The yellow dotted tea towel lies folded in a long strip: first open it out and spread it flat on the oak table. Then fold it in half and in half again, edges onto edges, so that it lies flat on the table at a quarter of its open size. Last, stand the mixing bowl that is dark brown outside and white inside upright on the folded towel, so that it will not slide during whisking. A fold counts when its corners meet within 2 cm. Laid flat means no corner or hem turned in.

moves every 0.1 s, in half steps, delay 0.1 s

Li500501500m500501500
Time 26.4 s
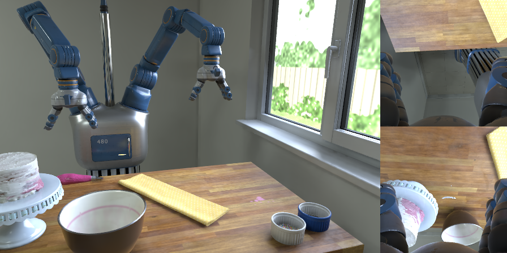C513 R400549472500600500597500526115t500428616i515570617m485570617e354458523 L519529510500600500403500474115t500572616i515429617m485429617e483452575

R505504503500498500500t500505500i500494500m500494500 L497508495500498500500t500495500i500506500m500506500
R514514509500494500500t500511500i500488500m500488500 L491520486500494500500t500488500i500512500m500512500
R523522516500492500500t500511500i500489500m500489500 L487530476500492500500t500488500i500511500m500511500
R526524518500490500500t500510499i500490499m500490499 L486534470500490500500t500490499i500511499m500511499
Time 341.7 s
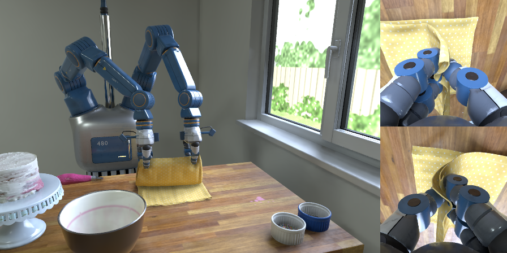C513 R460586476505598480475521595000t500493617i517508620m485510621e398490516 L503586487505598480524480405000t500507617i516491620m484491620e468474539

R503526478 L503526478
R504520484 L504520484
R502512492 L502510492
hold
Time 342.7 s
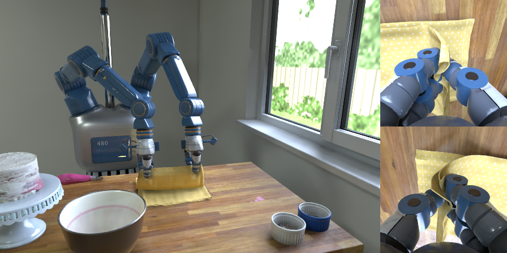C513 R461592472505598480475521595000t500493617i517508620m485510621e400499514 L504592482505598480524479405000t500507617i516491620m484491620e469481535

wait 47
R501506496 L501506496
R502514490 L503514488
R504522484 L504522482
R505526481 L505528481
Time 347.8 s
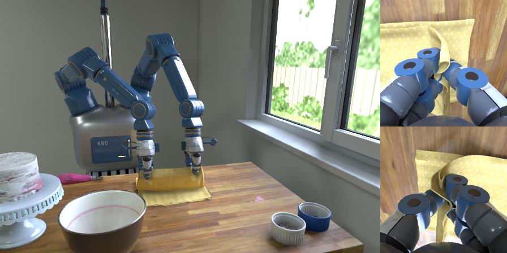C513 R461593471505598480475521595000t500493617i517508620m485510621e400500513 L504593481505598480524479405000t500507617i516491620m484491620e469483534

R503532478 L505532479
R504536476 L508534475
R505534477 L508534475
R507530479 L507532477
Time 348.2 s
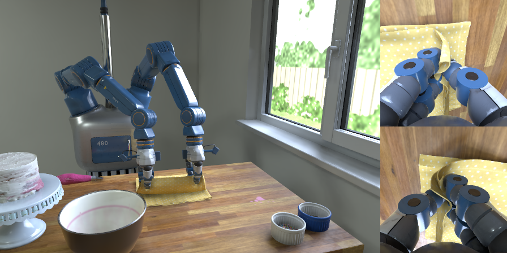C513 R462600466505598480475521595000t500493617i517508620m485510621e402510513 L505600476505598480524479405000t500507617i516491620m484491620e469492530

R504526482 L505526481
R503522486 L504520484
R503516488 L503514488
R502510492 L504510493
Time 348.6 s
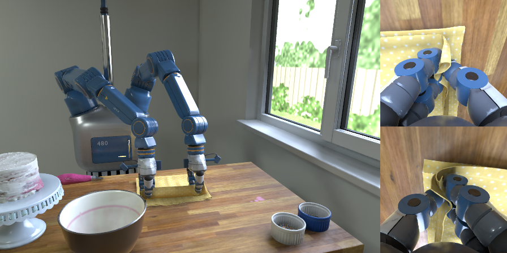C513 R463606462505598480475521595000t500493617i517508620m485510621e404519514 L506606471505598480524479405000t500507617i516491620m484491620e470500528

R501504496 L503504497
hold
hold
hold
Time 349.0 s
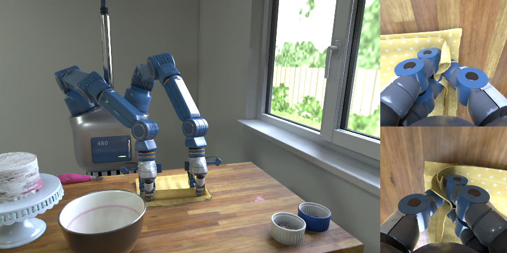C513 R464608460505598480475521595000t500493617i517508620m485510621e405522514 L507608470505598480524479405000t500507617i516491620m484491620e470502528

hold
hold
hold
hold
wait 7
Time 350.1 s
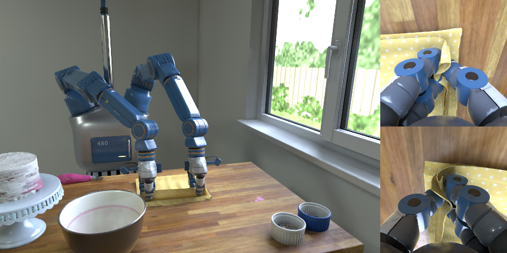C513 R464608460505598480475521595000t500493617i517508620m485510621e405522514 L507608470505598480524479405000t500507617i516491620m484491620e470502528

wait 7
R498502500i499497499 L500502500t500493496
R499502496t500499499i499502500m500500499 L500502498t500501499i499498500m501499500
R499500494t500488500i499508499m500508499 L501500496t500511500i499491499m501490499
R499498494t500483500i499513497m500512497 L502498492t500517499i499488497m501489497
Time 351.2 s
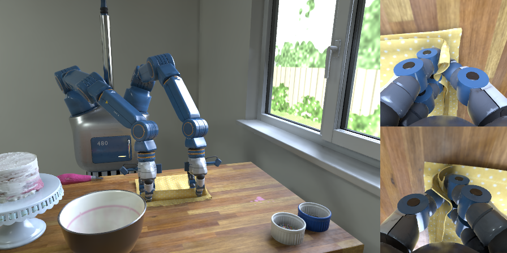C513 R464608460505598480475521595000t500492616i517509620m485511620e405523514 L507608470505598480524479405000t500508617i516490620m483491620e470503527

R502498490t500483500i499515498m500513497 L502498490t500517500i499486499m501485498
R505498489t500489499 L502498490t500511499m501487499
R505498489498500500500t500495499i499507500 L503496488i500493500m500492500
R503496486496500499500i500503500m500503500 L503498486
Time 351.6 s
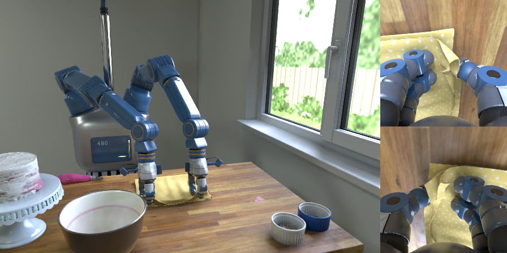C513 R464608457505598480475521595023t500476616i515522617m485521617e406526515 L507608467505598480524479405023t500524616i515478618m485479618e470505527

R503496486494500499500 L504498482
R504496484490500498500 L504498484
R504496484490500498500 L504498484
R503496486491500496500 L503498486
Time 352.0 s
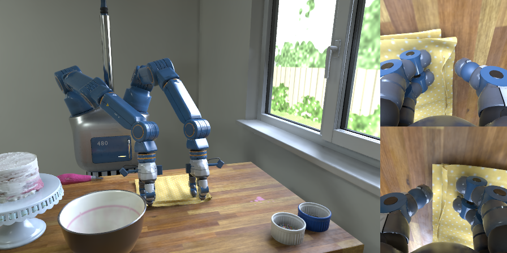C513 R465607454506596474476526593025t500475616i515523617m485523617e407528516 L508607464505598480524479405026t500525616i515476617m484476618e470508526

R503496488493500496500 L505498487
R502496490494500499500 L504498491
R502498490494500499500 L502498490
R502498492494500499500 L502498490
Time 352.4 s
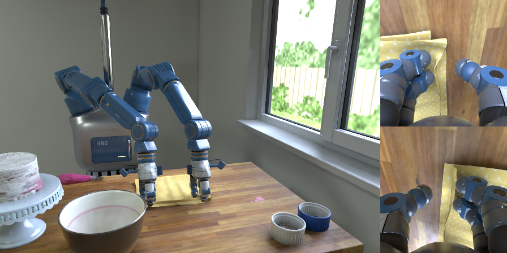C513 R466607452508595470476531592025t500475616i515523617m485523617e407527516 L509607461505598480524479405026t500525616i515476617m484476618e470511526

R502496492496500499500 L502498492
R503494495496500499500 L502496492
R503490497 L501490494
R501482496498500500500 L501484496
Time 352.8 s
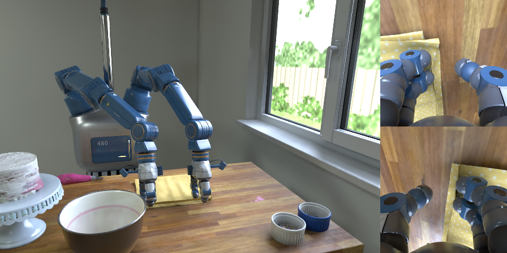C513 R466606450509594467476534591025t500475616i515523617m485523617e407528516 L509607459505598480524479405026t500525616i515476617m484476618e470514526

R500474498 L500472498
R500466502 L498464501
R499460504 L497460503
R499462506 L499462506
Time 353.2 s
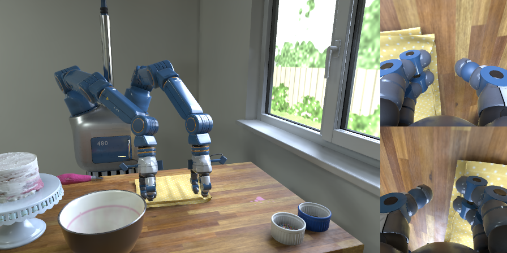C513 R466600450509594466477535591025t500475616i515523617m485523617e406523515 L509600459506598480524479405026t500525616i515476617m484476618e470510526

R499476506 L499476504
hold
hold
hold
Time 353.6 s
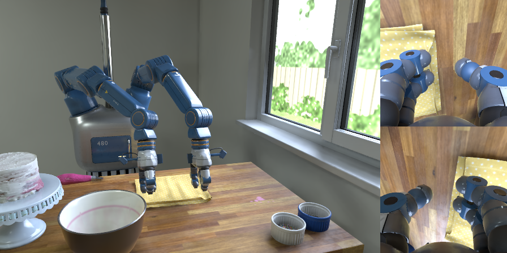C513 R466596450509594466477535591025t500475616i515523617m485523617e405517514 L509597459506598480524479405026t500525616i515476617m484476618e469505527

R489496512t500498500i500502500m500502500 L491498510502500500500t500503500i500498500m500497500
R476492525 L481496518506500501500t500508500i500492500m500492500
R468490534502500500500 L472496522506500501500t500513500i500487500m500487500
R462490538504500501500 L467498525508500502500t500517500i500483500m500483500
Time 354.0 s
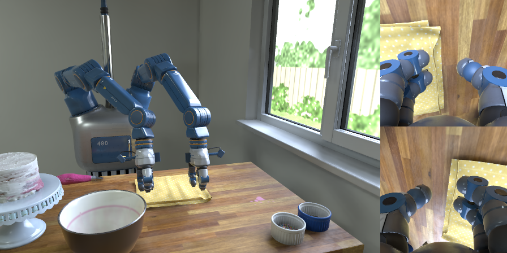C513 R463595453509594466476535591028t500474616i515525617m485525617e403511513 L507596462505598482524482405034t500529616i515473617m484472618e468503526

R459488544504500501500 L465498527508500502500t500519500i500481500m500481500
R456488549504500501500 L462498530510500502500t500519500i500480500m500480500
R450488556506500501500 L456498537510500502500m500485499
R445490561 L453500542510500502500
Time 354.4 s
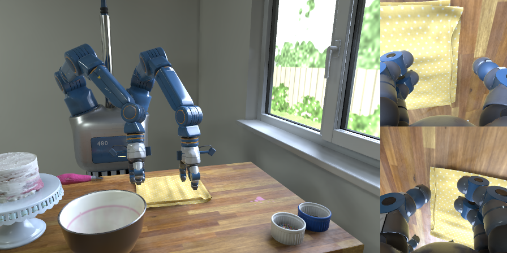C513 R454593463508595469476532592029t500473616i515525617m485525617e397496513 L499596468503599489525488404075t500550616i515452618m484452618e463498526

R446490565505500503500 L451504544510500502500t500504499
R447492570505500503500 L451506544510500502500
R447494570506500501500 L453508542510500502500t500501500e481478504
R447494570506500501500 L458512539510500502500
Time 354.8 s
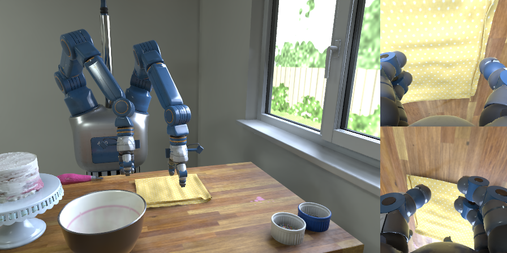C513 R442591478507596472476529593029t500473616i515525617m485525617e393483516 L488597477502600496525495403087t500555616i515446618m484446617e457491527

R452496567 L467514529
R458498564504500501500 L477516519504500501500
R466500560 L487518511
R469502554 L494518507
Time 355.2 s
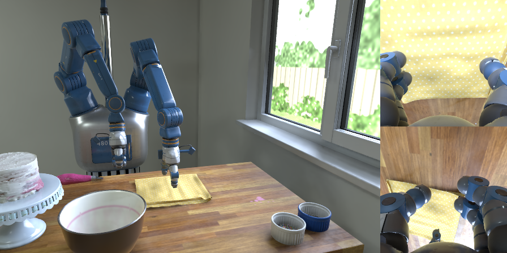C513 R432590492507596475476526593029t500473616i515525617m485525617e392472523 L482601483501600500525499403087t500556616i515446618m484446617e454489527

R472502549 L499516504
R478500542 L500514502
R482500535 L500512500
R485502527 L500510500
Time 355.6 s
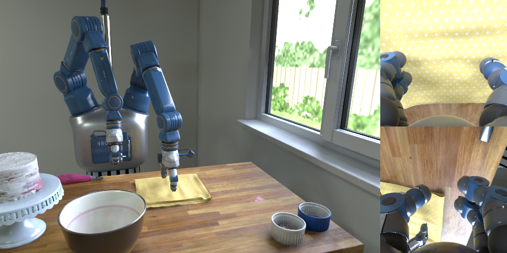C513 R426590502507597475476526594029t500473616i515525617m485525617e397467532 L481604483501600500525500403087t500556616i515446618m484446617e454491526

R492502517 L500506500
R497500505
hold
hold
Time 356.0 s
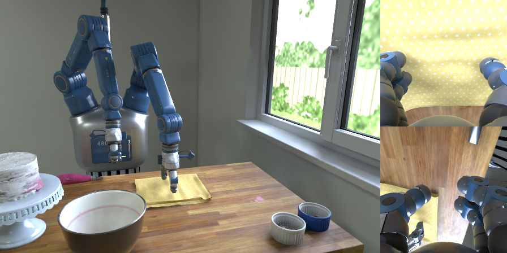C513 R425591504507597475476526594029t500473616i515525617m485525617e401466537 L481605483501600500525500403087t500556616i515446618m484446617e454492526

L500510502502498500500
L500520502
L500520502502500500500
L500514500
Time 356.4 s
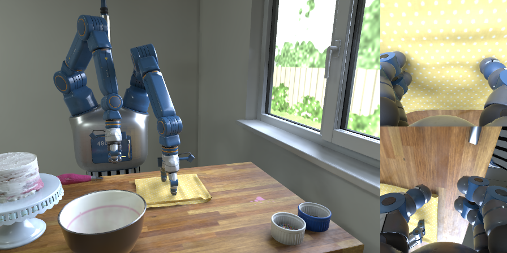C513 R425591504507597475476526594029t500473616i515525617m485525617e401466537 L481608483501600501526501403087t500556616i515446618m484446617e454494525

L500506500502504500500
L500502500500508500500
L500500500500512500500
L500500502500516500500
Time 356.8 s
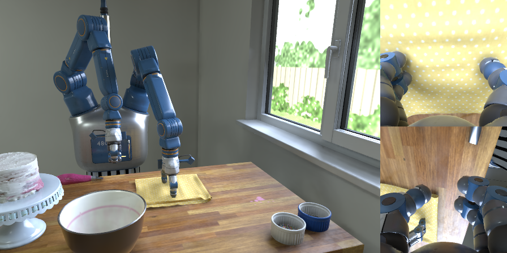C513 R425591504507597475476526594029t500473616i515525617m485525617e401466537 L481610483500600501522501402088t500556616i515446618m484446617e454496525

L500500502500524500500
L500500502500530500500
L499500504500532500500
L499500506500534500500
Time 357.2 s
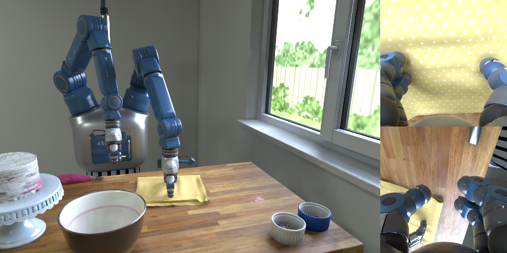C513 R425591504507597475476526594029t500473616i515525617m485525617e401466537 L481610483501600501503501400088t500556616i515446618m484446617e456496525

L501500506500536500500i501499499
L501500504500536500500
L499500506502536500500t500501499
L499500506502536500500
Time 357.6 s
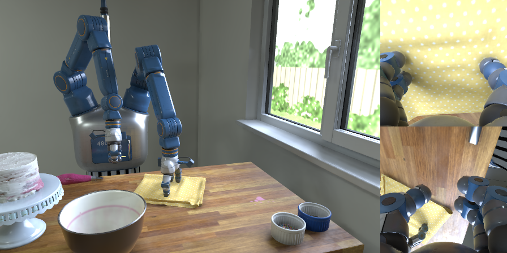C513 R425591504507597475476526594029t500473616i515525617m485525617e401466537 L481610484501600501476502403088t500556616i515445617m484446617e458495526

L499500506500536500500
L501500504500534500500
L501500504500534500500t500499500
L501500506500536500500
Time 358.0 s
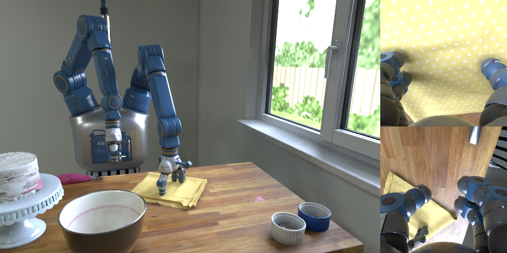C513 R425591504507597475476526594029t500473616i515525617m485525617e401466537 L481610485501600501451502413089t500557615i516445617m484446617e460494527

L501500506500536500500t500499501i500500501
L499500506500534500500
L499500506500534500500m501500500
L499500506500536500500
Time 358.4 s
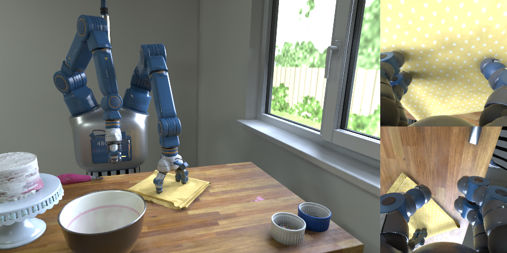C513 R425591504507597475476526594029t500473616i515525617m485525617e401466537 L481610486502600501430502429089t500556616i516445617m484446617e462493528

L499500506502536500500
L501500506502536500500
L501500506500536500500
L501500506500536500500
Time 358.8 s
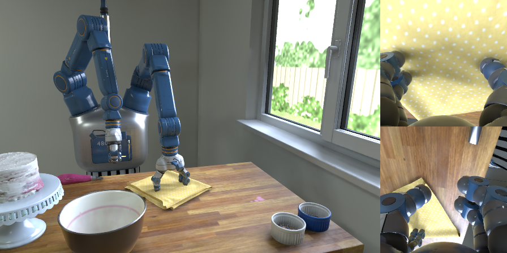C513 R425591504507597475476526594029t500473616i515525617m485525617e401466537 L481610487502600501413502451088t500556616i515445618m485446617e465492529

L499500506500534500500
L499500504500534500500
L499500506500536500500t500499500i500501499
L499500506500536500500
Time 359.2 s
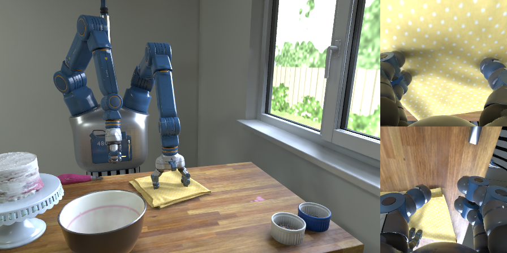C513 R425591504507597475476526594029t500473616i515525617m485525617e401466537 L481610488502600500403502475088t500556616i515445618m485446617e467491530

L500500508500536500500
L500500508500534500500
L498500508500534500500
L500500508500536500500e517498508
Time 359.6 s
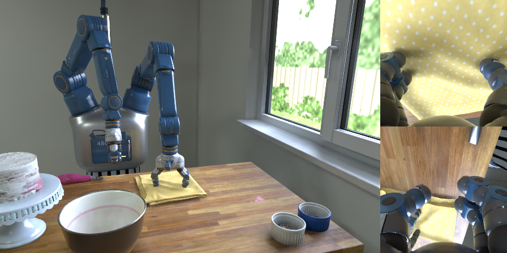C513 R425591504507597475476526594029t500473616i515525617m485525617e401466537 L481610490502600500400502502087t500556616i515446617m485446617e469490531

L500500508500536500500e517498508
L500500508500534500500e513500505
L498500508500534500500e511498505
Re495500495 L498500510500536498500e511498507
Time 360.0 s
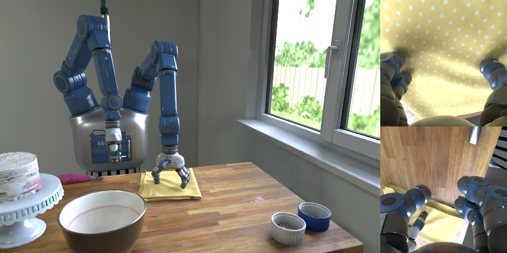C513 R425591504507597475476526594029t500473616i515525617m485525617e401466537 L481610492501600500404501528087t500556616i515446617m485446617e473490533

L498500510500536500500t500501500e511498507
L499500512500536500500e511498507
L499500512500536500500
L497500512500534500500
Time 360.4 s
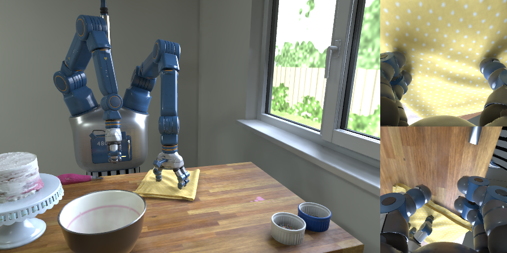C513 R425591504507597475476526594029t500473616i515525617m485525617e401466536 L480610494501600499415502553088t500556616i515446617m485446617e475489534

L497500514500534500500
L496500516500536500500
L496500516500536500500i500500501
L498500516500534500500
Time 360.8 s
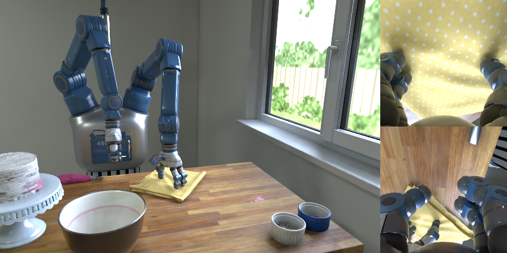C513 R425591504507597475476526594029t500473616i515525617m485525617e401466536 L480610497501600499433501574088t500556616i515446617m485446617e477488536

L498500518500534500500
L495500519500534500500
L495500519500534500500
L496500518500530500500
